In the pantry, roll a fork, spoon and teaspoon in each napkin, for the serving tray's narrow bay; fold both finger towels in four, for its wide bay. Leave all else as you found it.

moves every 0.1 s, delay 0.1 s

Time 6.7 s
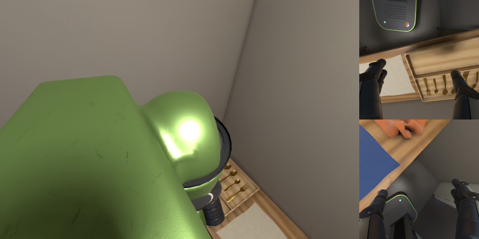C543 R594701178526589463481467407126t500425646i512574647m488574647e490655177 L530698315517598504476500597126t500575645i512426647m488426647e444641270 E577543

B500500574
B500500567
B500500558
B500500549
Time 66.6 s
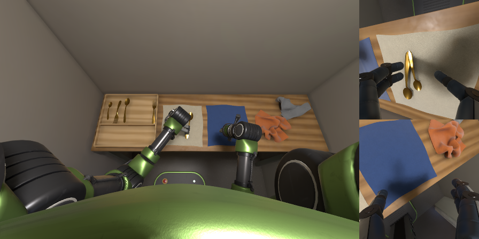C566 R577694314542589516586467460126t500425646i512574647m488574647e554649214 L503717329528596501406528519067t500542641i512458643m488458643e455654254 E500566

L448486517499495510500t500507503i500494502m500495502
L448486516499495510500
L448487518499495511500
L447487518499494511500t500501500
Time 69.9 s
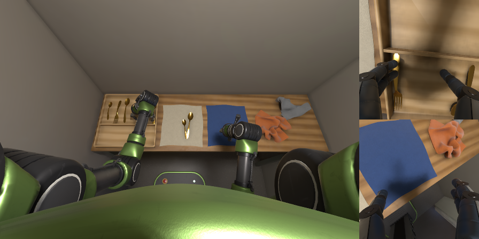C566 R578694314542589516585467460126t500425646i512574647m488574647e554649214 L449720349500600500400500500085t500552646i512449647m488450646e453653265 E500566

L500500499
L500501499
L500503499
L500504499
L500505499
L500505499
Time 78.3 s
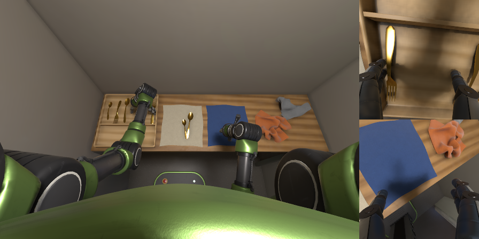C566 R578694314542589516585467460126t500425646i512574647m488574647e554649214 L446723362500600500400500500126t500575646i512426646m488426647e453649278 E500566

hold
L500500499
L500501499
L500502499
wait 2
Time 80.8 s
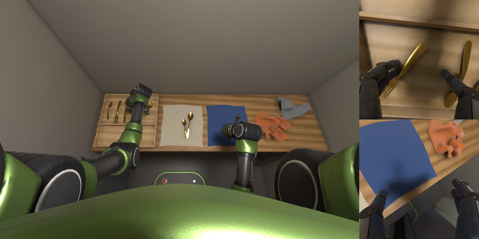C566 R578694314542589516585467460126t500425646i512574647m488574647e554649214 L440723362500600500400500500090t500554646i512447647m488447647e452649278 E500566

L505478499
L505477498
L505483498
hold
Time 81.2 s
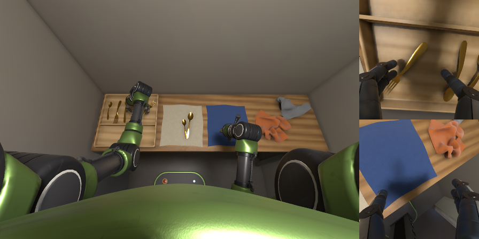C566 R578694314542589516585467460126t500425646i512574647m488574647e554649214 L441718362500600501400500500090t500554646i512447647m488447647e452650277 E500566

hold
hold
hold
L502499496500499500500t500492500i500508500m500508500
L504499492t500488496i500512496m500512496
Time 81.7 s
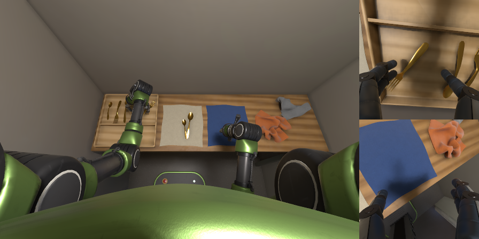C566 R578694314542589516585467460126t500425646i512574647m488574647e554649214 L441716362500600500400500500090t500554646i512447647m488447647e452650276 E500566

L508500487500498500500t500488494i500512494m500512494
L512500484t500487487i500513487m500513487
L514500482500498500500t500488487i500512487m500512487
L515501480500498500500t500489490i500511490m500511490
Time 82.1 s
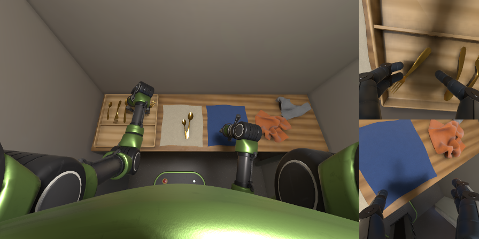C566 R578694314542589516585467460126t500425646i512574647m488574647e554649214 L444716359499600500400499499056t500538637i512464638m488464638e453651274 E500566

L513504480500497500500t500489495i500510495m500510495
L511507480500497499500t500501500i500498500m500499500
L507509484t500495498i500503499m500504499
L504509489500498499500t500498500i500501500m500501500
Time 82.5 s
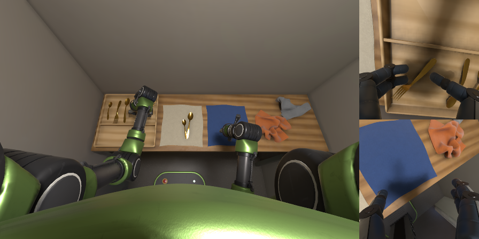C566 R578694314542589516585467460126t500425646i512574647m488574647e554649214 L448717353500600500400500496040t500529630i512472631m488472631e453652269 E500566

L502507493t500494498i500505499m500504499
Lt500497500i500503500m500503500
Lt500498499m500502499
Lt500495498i500504499m500504499
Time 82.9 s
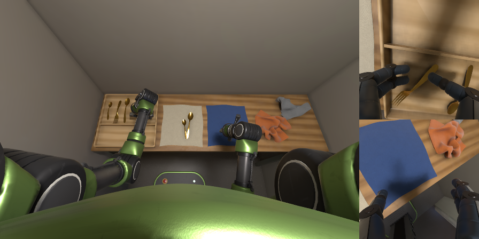C566 R578694314542589516585467460126t500425646i512574647m488574647e554649214 L449719351500600500400500494031t500524629i512476630m488476630e453652267 E500566

Lt500500501i500501500m500501500
Lt500501501
L499500500500502500500
L497500501500505500500
L495502502500509500500
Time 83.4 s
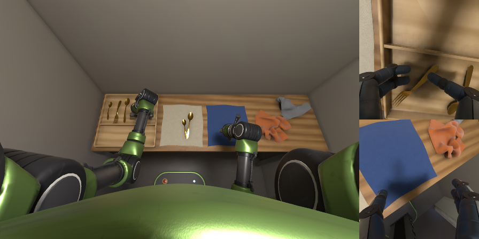C566 R578694314542589516585467460126t500425646i512574647m488574647e554649214 L449719351500600500400500495029t500523629i512477630m488477630e453652267 E500566

L493503502500514500500
L492504503500518500500
L491504504500520501500
L491504505501521501500
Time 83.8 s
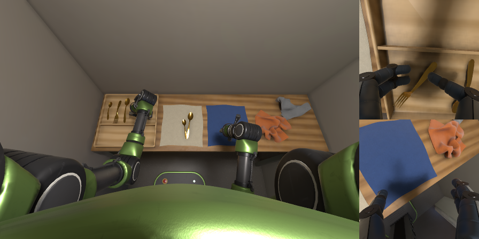C566 R578694314542589516585467460126t500425646i512574647m488574647e554649214 L447720352500600500400500507030t500524629i512477630m488477630e452653266 E500566

L490505505501521500500
L491505504501521500500
L491506505501520500500
L493509504500517500500
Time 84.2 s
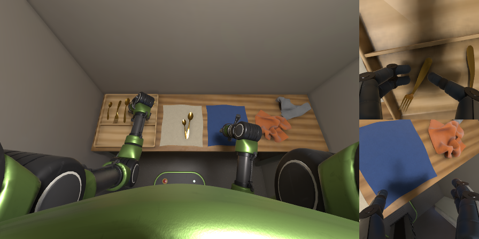C566 R578694314542589516585467460126t500425646i512574647m488574647e554649214 L444722353500600500404500530030t500524629i512477630m488477630e451653263 E500566

L495513502500513500500
L498515500500508500500
L499514499501505500500
L500510499
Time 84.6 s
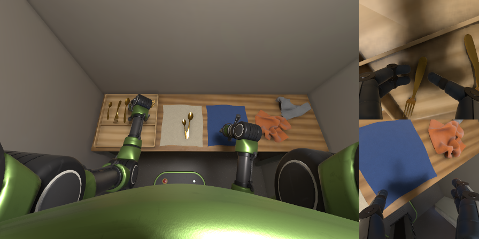C566 R578694314542589516585467460126t500425646i512574647m488574647e554649214 L442725355500600500410500545030t500524629i512477630m488477630e451653262 E500566

hold
L500502499
hold
hold
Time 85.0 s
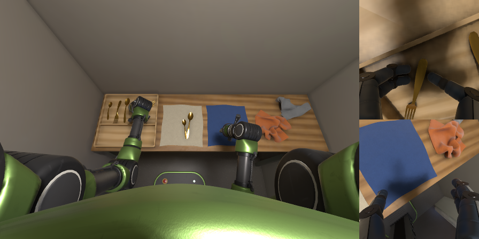C566 R578694314542589516585467460126t500425646i512574647m488574647e554649214 L442728355500600501411500547030t500524629i512477630m488477630e451653262 E500566

hold
Lt500496500i500504500m500504500
Li500505500m500505500
Lt500496500
Lt500496500i500505500m500505500
Lt500496500i500505500m500505500
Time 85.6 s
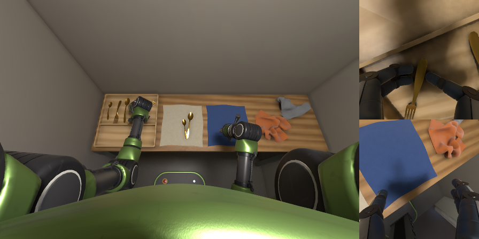C566 R578694314542589516585467460126t500425646i512574647m488574647e554649214 L442728355500600501411500547021t500520629i512482630m488482630e451653262 E500566

Lt500496500i500505500m500505500
Lt500496500i500505500m500505500
Lt500501501i500505500m500500501
Li500505500m500499500
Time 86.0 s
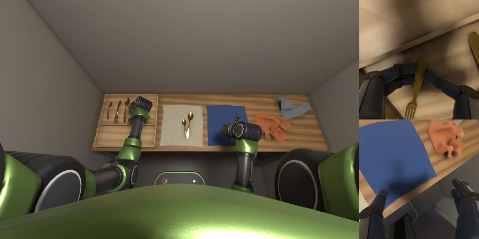C566 R578694314542589516585467460126t500425646i512574647m488574647e554649214 L442728355500600501411500547013t500516629i512487630m488486631e451653262 E500566

Lt500499500i500500499m500501499
Lt500496498i500501499m500503498
Lt500495498m500504499
Lt500496498
Lt500497499m500503499
Li500502499
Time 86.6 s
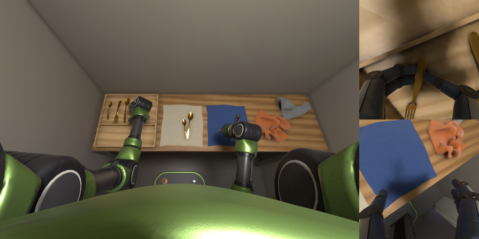C566 R578694314542589516585467460126t500425646i512574647m488574647e554649214 L442728355500600501411500547011t500515629i512488630m488486631e451653262 E500566

hold
hold
L499500499500499500500
L499500499500497500500
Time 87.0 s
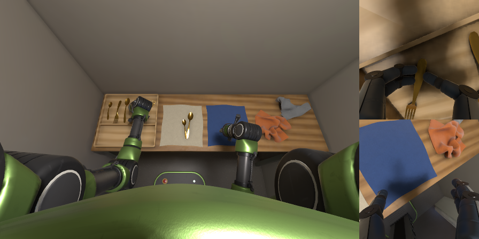C566 R578694314542589516585467460126t500425646i512574647m488574647e554649214 L442728355500600501411500547011t500515629i512488630m488486631e451653262 E500566

L498500499500495500500
L498500499500493500500
L498500499500492500500
L497500498500492500500
